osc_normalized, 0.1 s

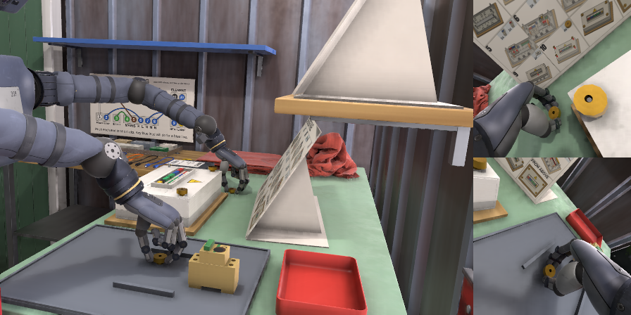R 578 -240 844, 1 0 -100, 98 22 0, 20, tips 15 28 124, 23 64 125, 7 63 126, -10 40 62, -21 39 56. L 665 310 835, 0 0 -100, -99 13 0, 20, tips 15 -29 124, 24 -64 125, 6 -64 125, -10 -40 61, -21 -40 55. Base. Camera 774 -968 1192, -8 98 -19, 99 9 5

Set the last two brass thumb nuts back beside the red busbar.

[0.000, 0.000, 0.000, 0.000, 0.000, 0.000, 0.89, 0.000, 0.000, 0.000, 0.000, 0.000, 0.000, 0.000, 0.000, 0.000, 0.001, -0.001, -0.009, -0.001, 0.006, -0.008, 0.000, 0.000, 0.000, 0.000, 0.000, 0.000, 0.90, 0.000, 0.000, 0.000, 0.000, 0.000, 0.000, 0.000, 0.000, 0.000, 0.000, 0.000, 0.000, 0.000, 0.000, 0.000, 0.000, 0.000, 0.000]
